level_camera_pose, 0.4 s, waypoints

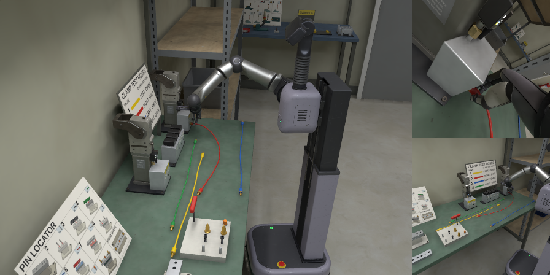R -56 994 1983, -2 100 1, 17 0 99, 8, tips 13 27 104, 21 49 106, 5 47 105, -9 36 47. Base. Camera 1893, 0 48 88, 100 -1 0
R486749746498600501517500599008t500500500i500500500m500500500r500500500 B500500500

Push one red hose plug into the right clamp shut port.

R483748745497600500516500599000t505538478i494478489m498481489
